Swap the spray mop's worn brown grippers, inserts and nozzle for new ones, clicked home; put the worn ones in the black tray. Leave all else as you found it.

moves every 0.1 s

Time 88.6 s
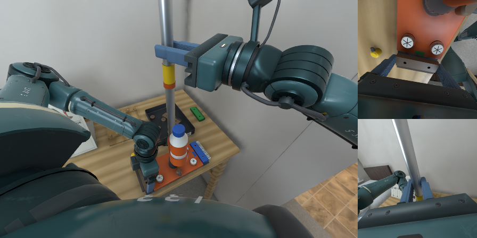C546 R493528324416503555555500584021e600555263 L468634308480597491546501411103e412551329 E532546

L499481520502498497500
L499480535504497495500
L501482549506497493500
L503485558507496491500
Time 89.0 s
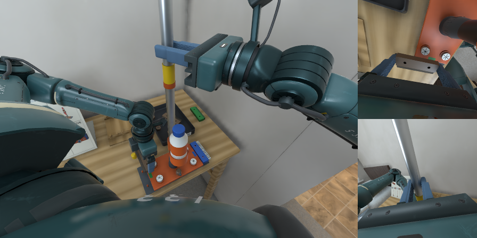C546 R493528324416503555555500584021e600555263 L468627325488599496550502413103e404546324 E532546

L508487563509494490500
L514489564511493489500
L521493563513492488500e506495506
L528497562515491487500
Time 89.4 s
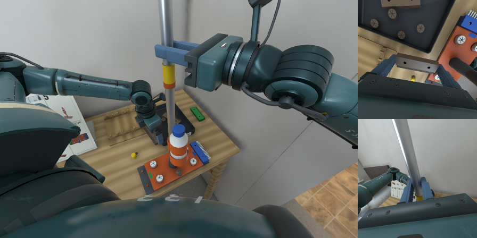C546 R493528324416503555555500584021e600555263 L474623352505599512560507420103e403543323 E532546

L535501559516490484500
L540506553516490482500
L541514541515492481500
L538522529513493482500
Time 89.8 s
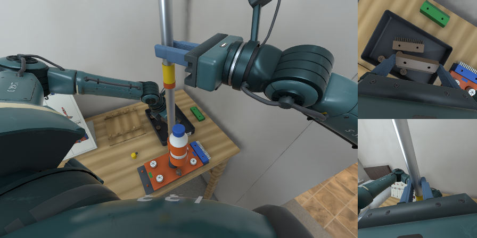C546 R493528324416503555555500584021e600554263 L490627372525590535572507431103e410546328 E532546

L528524517509494485500
L518521508505496489500
L509513502502498494500
hold
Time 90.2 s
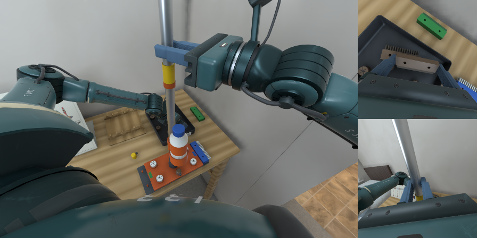C546 R493528324416503555555500584021e600554263 L497633376535584542576501435103e415553330 E532546

hold
L500501499
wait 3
L500501499
hold
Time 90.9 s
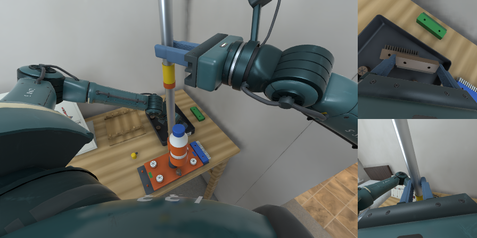C546 R493528324416503555555500584021e600554263 L497634376535584542576501435103e415553330 E532546

hold
hold
L500500500500500500514
hold
hold
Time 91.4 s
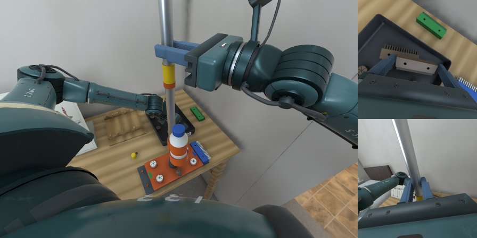C546 R493528324416503555555500584021e600555263 L497634375535584542576501435110e415553330 E532546

hold
L499495499
L497484497
L499476496497496498500
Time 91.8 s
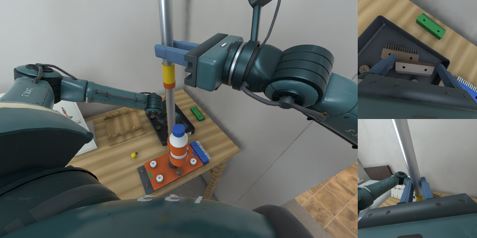C546 R493528324416503555555500584021e600554263 L496631375535584542576501435110e413552329 E532546

L504473497493488495500e497489500
L510477498488480492500e504491504
L515483500484474490500
L516489502483470490500
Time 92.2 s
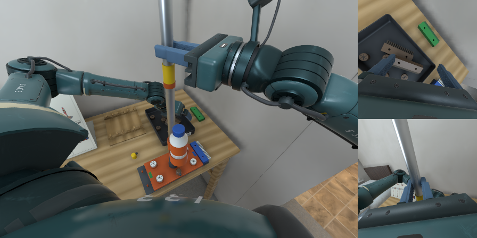C546 R493528324416503555555500584021e600555263 L500621374533587537589484458110e414549331 E532546

L515491504483469490500
L516493505483468490500
L516496506483468491500
L515499507484468491500
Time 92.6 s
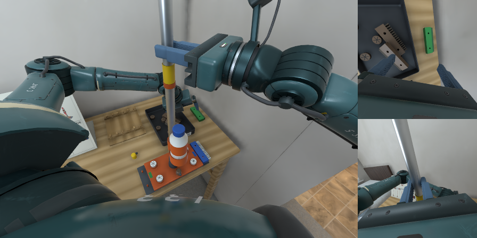C546 R493528324416503555555500584021e600555263 L507618375530591530594466509110e422550334 E532546

L515500508485468492500e520502508
L514501509485467493500e522503508
L514502510485467493500e522504507
L513506511485467494500e523507506
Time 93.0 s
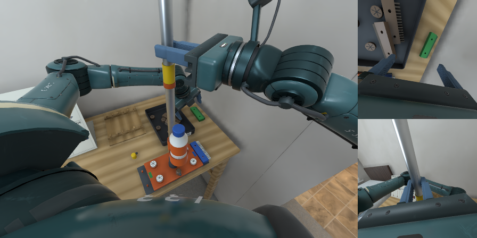C546 R493528324416503555555500584021e600555263 L513619379527593523572464559110e430552337 E532546

L512507513486466495500e523506505
L511508513486466495500e523507504
L510510514487466495500e523508503
L509513515487466496500e526508503
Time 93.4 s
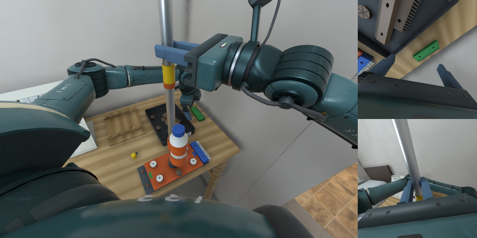C546 R493528324416503555555500584021e600555263 L519622384525596516531477592110e441555339 E532546

L508516516488466497500
L508517517489466498500
L507518516490468498500
L505517513492473499500
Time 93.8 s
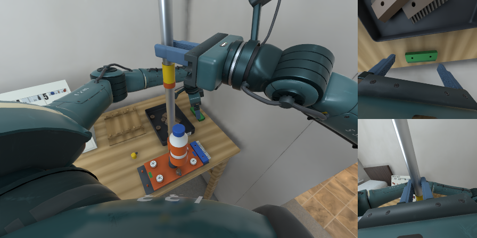C546 R493528324416503555555500584021e600554263 L522629391522597510482494598110e453559339 E532546

L503514509494480499500
L503509507496487499500
L502505505498492500500
L501503503499496500500
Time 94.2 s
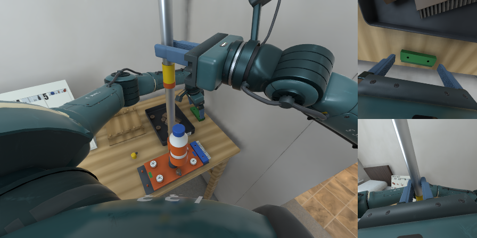C546 R493528324416503555555500584021e600554263 L524633395521598508460501592110e461562338 E532546

hold
hold
hold
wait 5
L500500501
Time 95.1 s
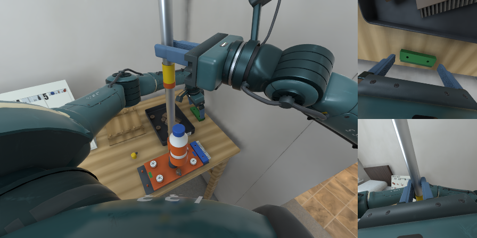C546 R493528324416503555555500584021e600554263 L524633395521597508459501591110e461562338 E532546

hold
hold
hold
L501508501
L502516502
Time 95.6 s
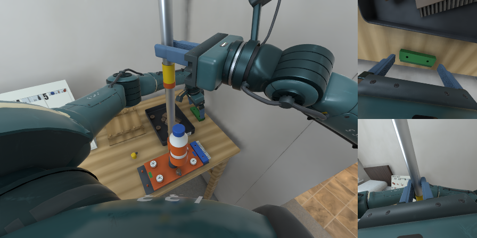C546 R493528324416503555555500584021e600554263 L524634395521597508459501591110e462562338 E532546

L502519502
L502515502
L501509501
hold
